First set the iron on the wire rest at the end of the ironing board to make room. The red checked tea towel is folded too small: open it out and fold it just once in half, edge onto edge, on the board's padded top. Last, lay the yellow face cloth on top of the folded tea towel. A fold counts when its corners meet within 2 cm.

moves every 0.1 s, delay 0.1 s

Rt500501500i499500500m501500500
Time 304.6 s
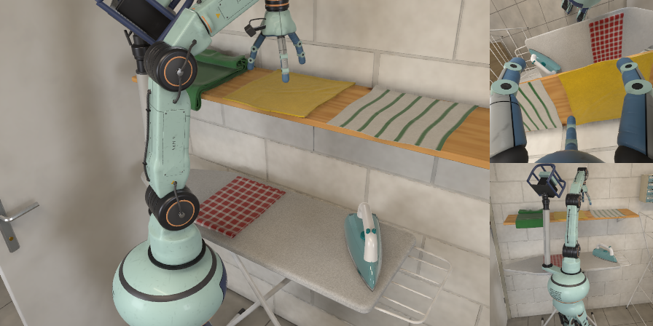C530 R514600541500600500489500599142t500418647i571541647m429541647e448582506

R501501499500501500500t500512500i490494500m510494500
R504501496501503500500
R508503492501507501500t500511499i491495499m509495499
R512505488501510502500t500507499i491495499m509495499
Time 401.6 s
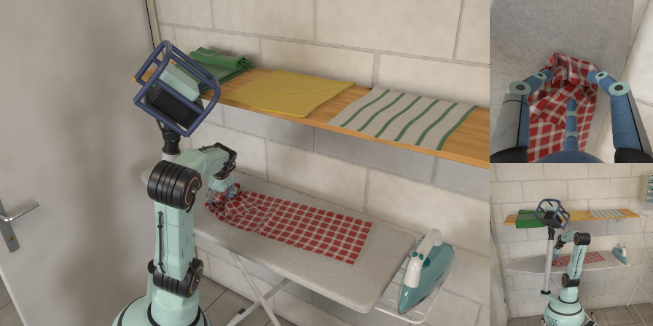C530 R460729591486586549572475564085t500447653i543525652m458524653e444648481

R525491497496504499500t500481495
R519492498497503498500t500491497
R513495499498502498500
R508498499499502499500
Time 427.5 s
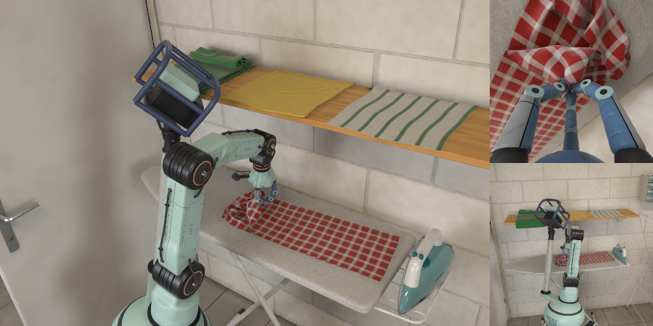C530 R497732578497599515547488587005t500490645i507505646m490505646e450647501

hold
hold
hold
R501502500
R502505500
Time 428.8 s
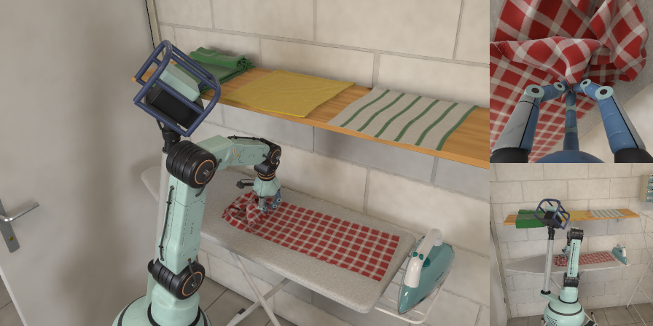C530 R501741578496598517548487587005t500490645i507505646m490505646e452647504

Rt500482501i516509501m487509501
Rt500480502i520511502m483511502
Rt500481502i521512503m481512504
Rt500493500i510506501m491505501
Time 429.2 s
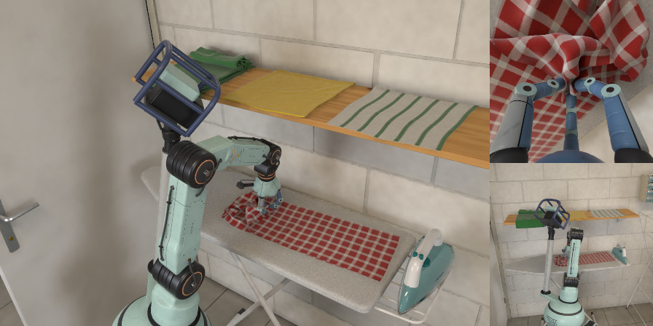C530 R501741578497598517548487587027t500476646i517510645m482510645e452647504

Rt500499500i503502500
Rt500502500
R500497499i499499500
R501492499
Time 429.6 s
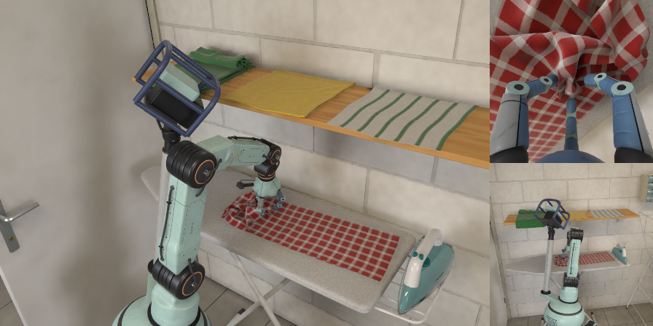C530 R501741578497598517548487587046t500469646i527516647m474515646e452647504

R501486500
R500482500500501501500t500493500i505503500m495503500
R499482500500504502500t500482500i516509500m484509500
R498484501501507503500t500471500i526515500m475515500
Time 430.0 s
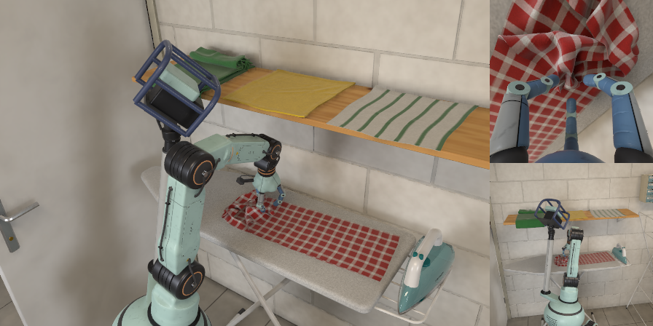C530 R501735577496598517548487587046t500469647i527515647m473516646e451647502

R497489503501511505500t500464500i532519500m468518500
R496493504501514507500t500465500i532519500m468518500
R496496504501515508500t500478500i522513499m478513499
R495497504501515508500
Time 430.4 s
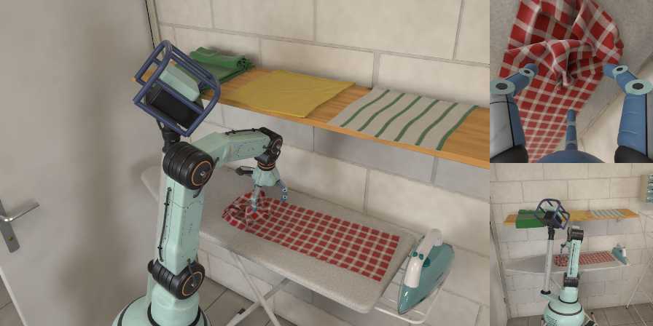C530 R499730579492598519562489578123t500430648i560535648m441534648e451647502

R495497504502516508500t500495499
R495498504502516508500
R495498504501515508500t500499499
R495498504501515508500
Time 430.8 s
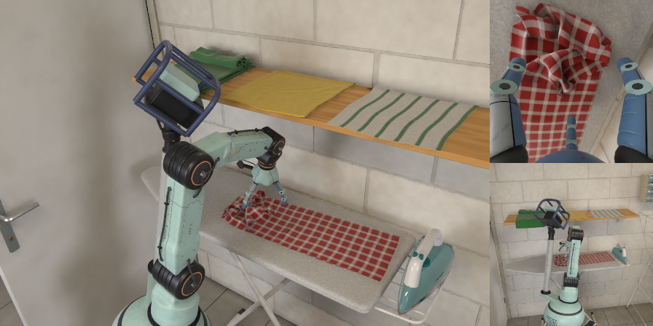C530 R497728580486596525580496560142t500418647i571541647m430541646e451647502

R496498504500515508500t500501500
R496498503498515509500
R496499503497515509500
R496500504496514509500
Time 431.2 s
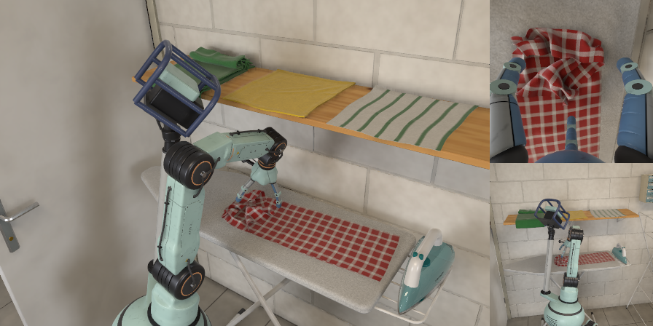C530 R495727582480594528591508540142t500418646i571541647m430541646e451647502

R496500504495514510500
R496500504496514510500
R496500503496514509500
R495500503495514509500
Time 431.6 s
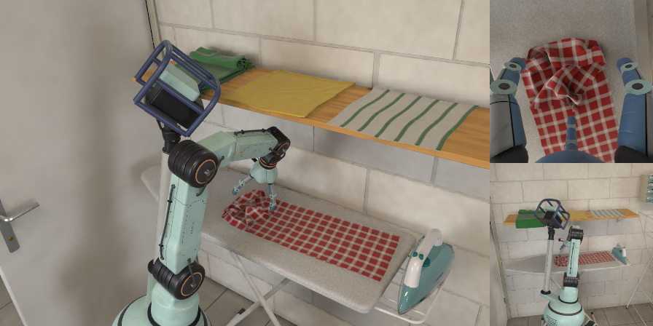C530 R493727584472592528596523518142t500418646i571541647m430541646e453648505

R496500504496514510500
R496500504496514510500
R496499503496515509500
R496500503496514509500
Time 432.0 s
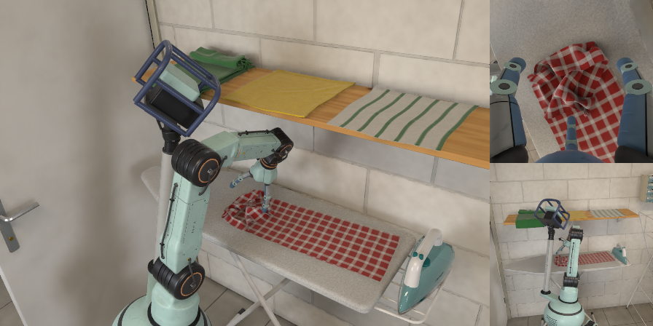C530 R491727586465589529592538495142t500418646i571541647m430541646e455648507

R496500503496514510500
R496500504495514510500
R496500504495514509500
R496500504496514509500
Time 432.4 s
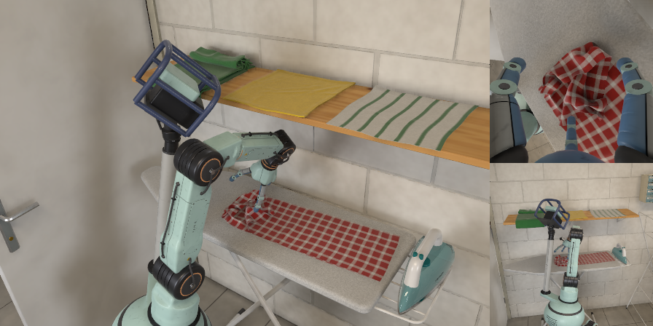C530 R489727587459586531582550472142t500418646i571541647m430541646e457649508

R496500503496513509500
R497500502497511507500
R498500501498508505500
R498500501499505503500
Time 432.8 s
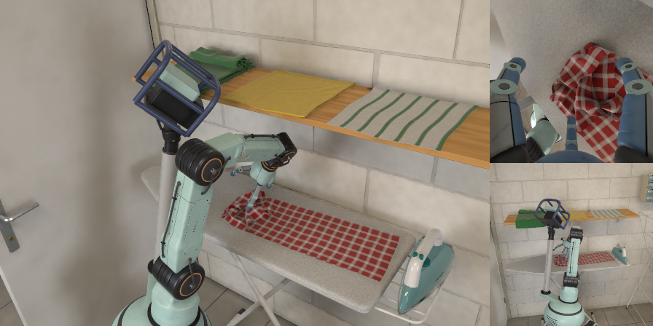C530 R487727589455582535568557454142t500418646i571541647m430541646e457649508

R499500501499503502500
hold
hold
R500502500501502500500
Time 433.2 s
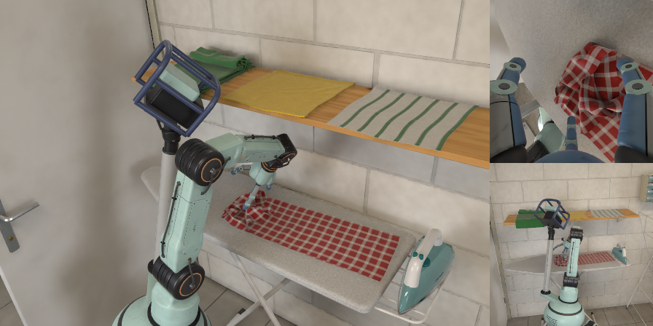C530 R487727589454581536563559449142t500418646i571541647m430541646e457649508

R500504500501504500500
R499507501501508501500
R498510502501511501500
R498512501501510501500
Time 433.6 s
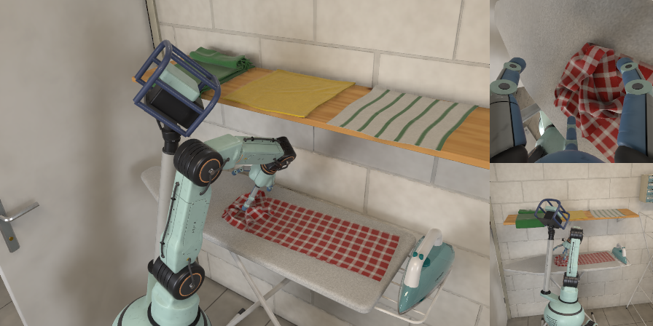C530 R487729590456580540559560446142t500418646i571541647m430541646e456648507

R499514501501508501500
R499513501501506501500
R499511500
R499508500
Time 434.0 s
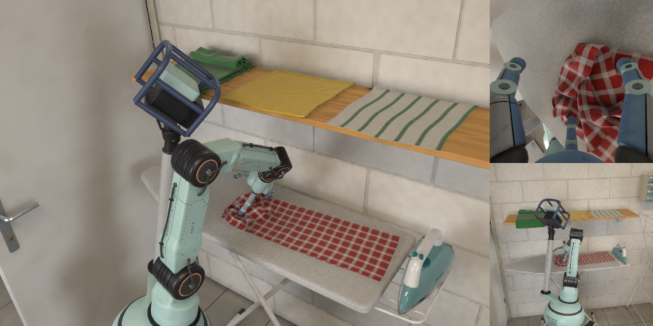C530 R486734590460579547551562440142t500418646i571541647m430541646e455648506

R500506500
hold
hold
hold
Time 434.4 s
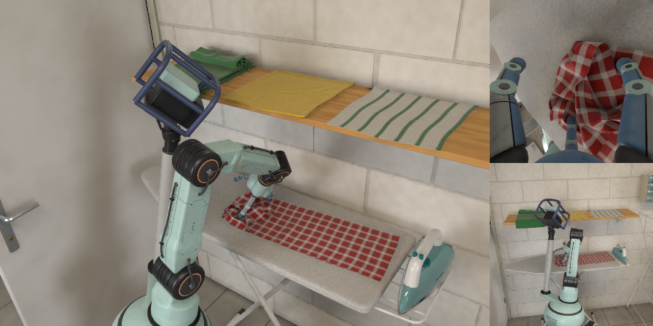C530 R486737590460579547551562440142t500418646i571541647m430541646e455648506

hold
R498500501
R496500502
R492500504500499500500
R489499506501498500500
R486499508501498501500
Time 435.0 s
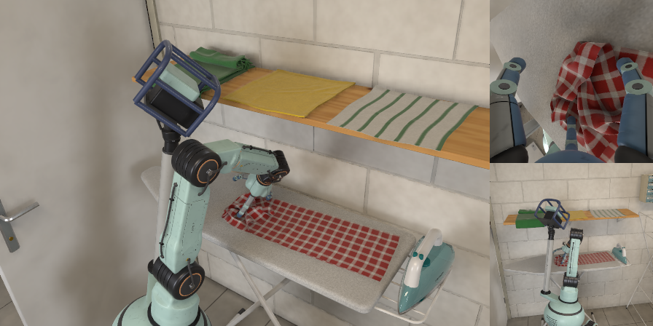C530 R484737591460579547551562440142t500418646i571541647m430541646e455648506

R485499509500498501500
R484499509501498501500
R484499509501497501500
R484499509501497501500
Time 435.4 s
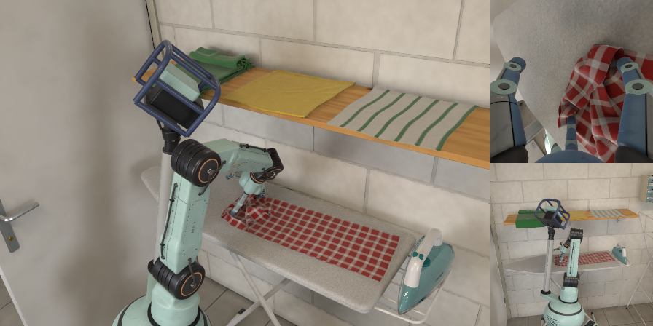C530 R478737595458578546552563442142t500418646i571541647m430541646e455648506

R484500509501497501500
R484500508501497501500
R485500508501497501500
R486500508501498501500
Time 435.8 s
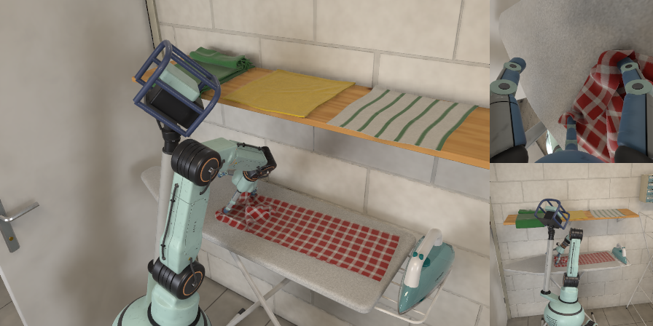C530 R471736599455577545554564445142t500418646i571541647m430541646e455648507

R488500506501498501500
R491500504
R495500503501499501500
hold
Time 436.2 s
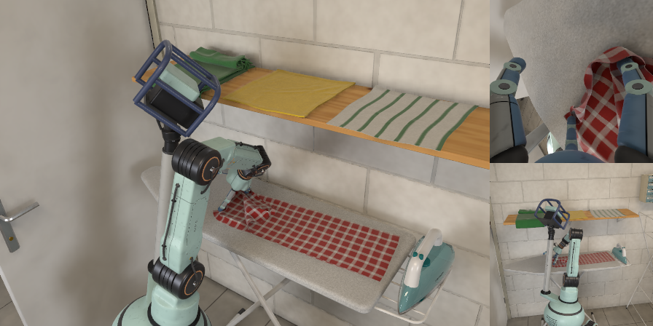C530 R465736602453576545555565448142t500418646i571541647m430541646e455648508

R499500500
hold
hold
hold
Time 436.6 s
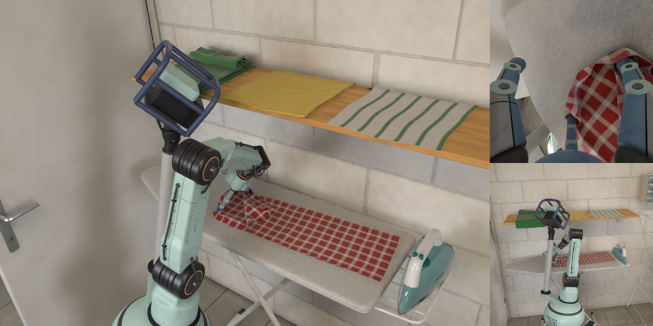C530 R465736602452575545555566448142t500418646i571541647m430541646e455648508

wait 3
R498500502500499500500
R495500503500497500500
R492500505501495501500
R489499506501494501500
R487499508501493502500
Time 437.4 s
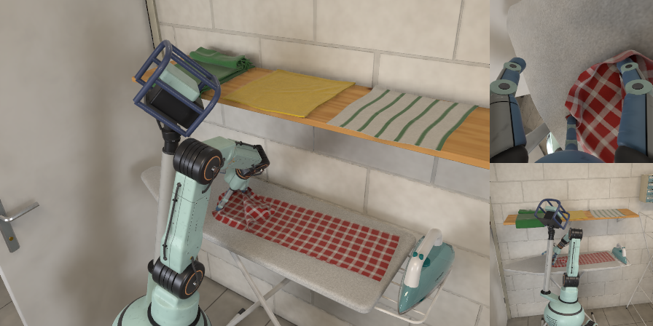C530 R462736603450575543557566451142t500418646i571541647m430541646e456649510

R485500509501491502500
R485500508502491502500
R485499508502491503500
R486499508502491503500
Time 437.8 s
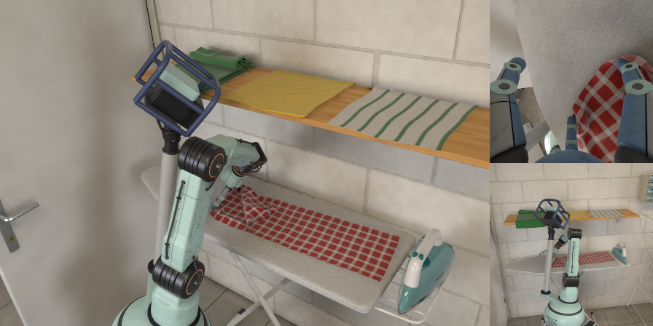C530 R456736607443573538561568460142t500418646i571541647m430541646e458650514

R488500508501493502500
R490500505501495502500
R494500502501497502500
R498500501501498501500
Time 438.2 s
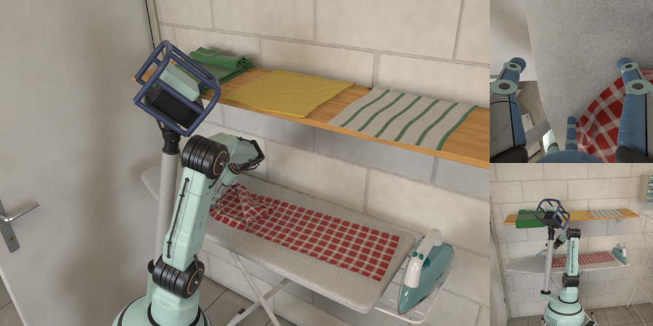C530 R450736610437570533562571468142t500418646i571541647m430541646e460651519

R499500501
hold
hold
R501497499500501499500
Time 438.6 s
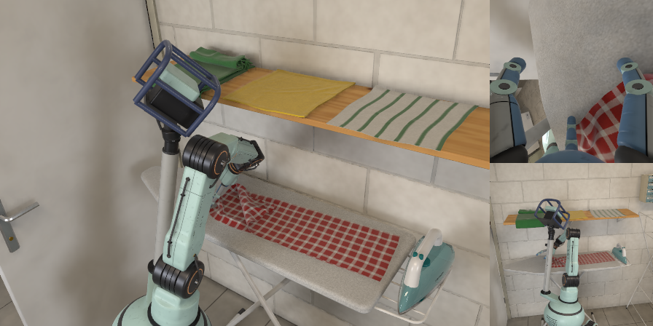C530 R450736610436569532562572470142t500418646i571541647m430541646e460651520

R502494499501502499500
R503491497502503498500
R505489495502504496500
R507487492503505496500
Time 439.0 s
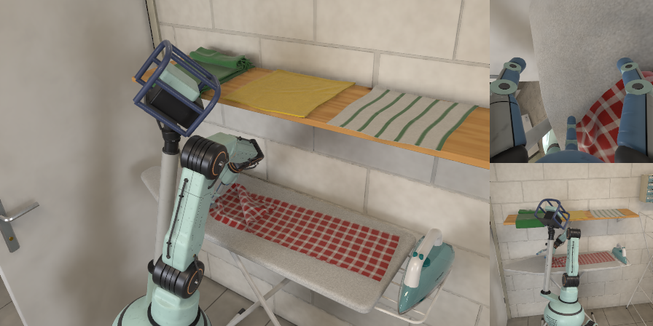C530 R451733610438570535563571469142t500418646i571541647m430541646e459650517

R509488489503507496500
R513490486503507495500
R515493483503507495500
R515495484502506496500
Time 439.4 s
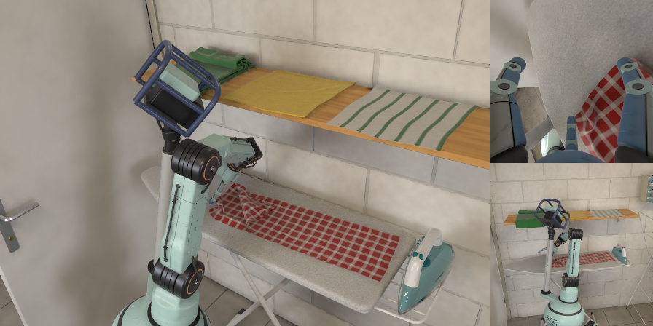C530 R455728605446572544565568466142t500418646i571541647m430541646e454648507

R512496486502505497500
R508498491501504498500
R505499494500503499500
R503500498500501499500
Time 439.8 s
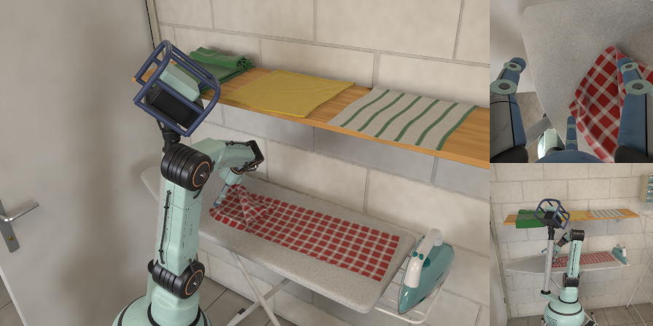C530 R460726599454573550565566463142t500418646i571541647m430541646e449647499

hold
R500500500
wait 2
R498501501
R496502502
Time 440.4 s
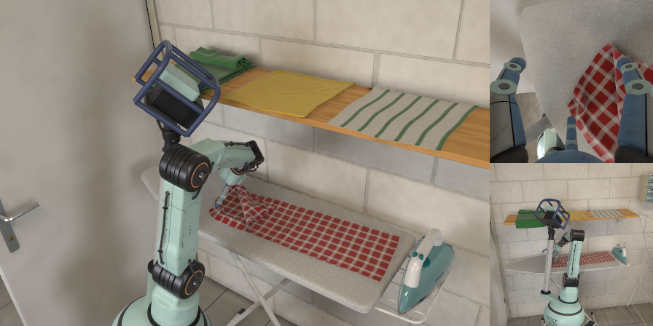C530 R461726599455574550565566462142t500418646i571541647m430541646e449646498

R494504503
R492506504
R490508505
R490510505
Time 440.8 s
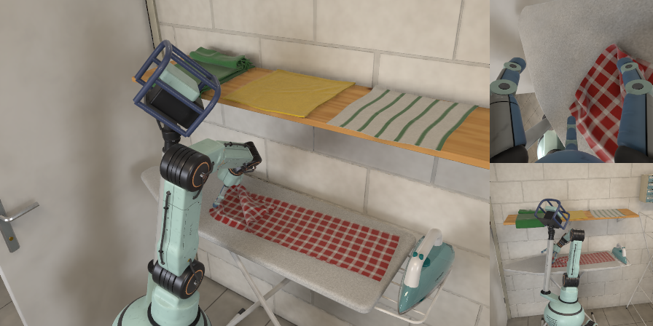C530 R459728600455574550565566462142t500418646i571541647m430541646e449647499

R492510504
R495510502
R497510501
R499508501
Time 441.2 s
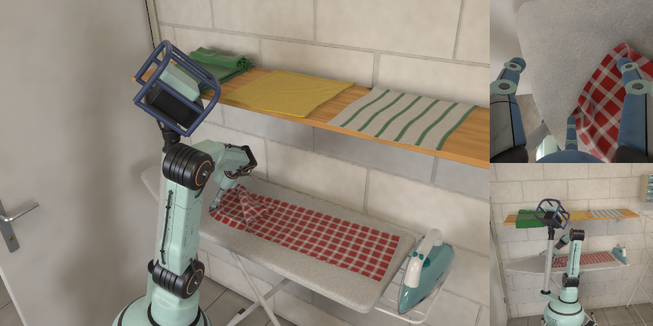C530 R455733602455574550565566462142t500418646i571541647m430541646e450647500

R500505500
R499503499
R498502499
R497501499
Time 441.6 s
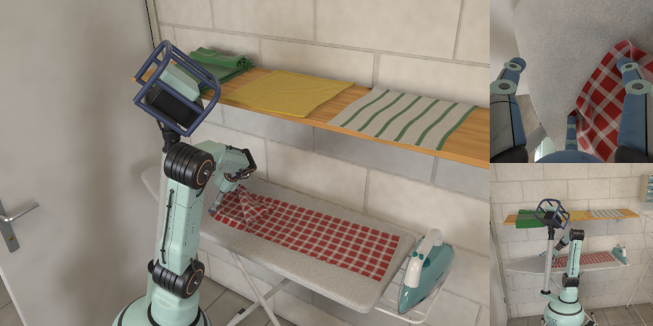C530 R455735602455574550565566462142t500418646i571541647m430541647e451647501

R495501499m499501500
R493501498m498501500
R491501497
R490501496m498502499
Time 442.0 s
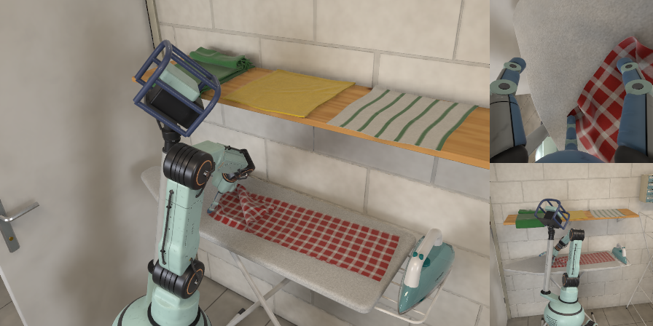C530 R453735601455574550565566462142t500418646i571541647m430540647e450647500

R490501496m498502499
R490501496
R491501496
R492501497m498503498
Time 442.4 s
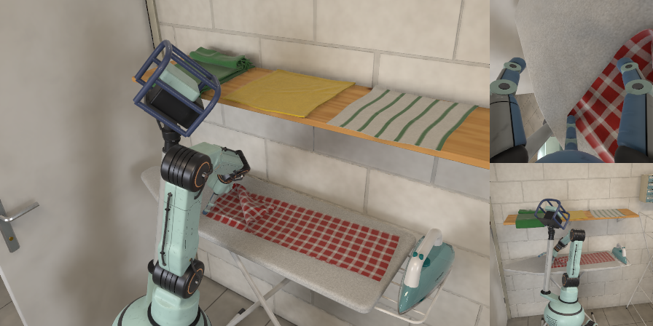C530 R449735600455574550565565462142t500418646i571541647m430540647e449647498

R494501498m498503498
R496501499
R497499499m497503499
R499496500
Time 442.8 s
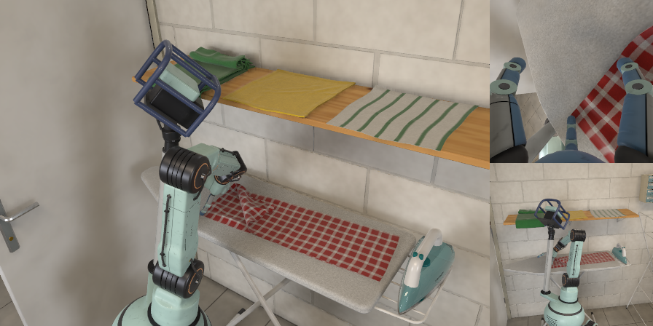C530 R446735599455574550565565462142t500418646i571541647m430540647e449647496

R502492500
R504489500m501499500
R509487500m502498501
R514487499
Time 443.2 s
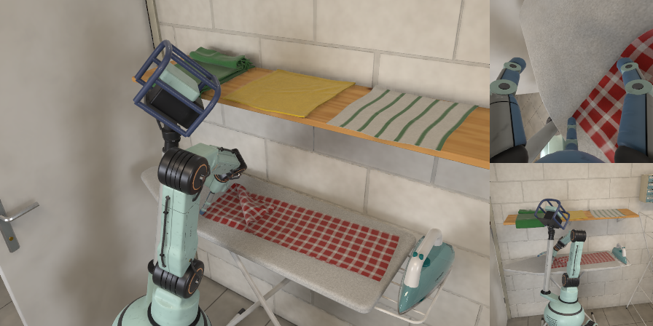C530 R447732599455574550565566462142t500418646i571541647m427543646e448646494

R521487499499500499500
R524489499
R524491500499501499500
R521493500499501498500
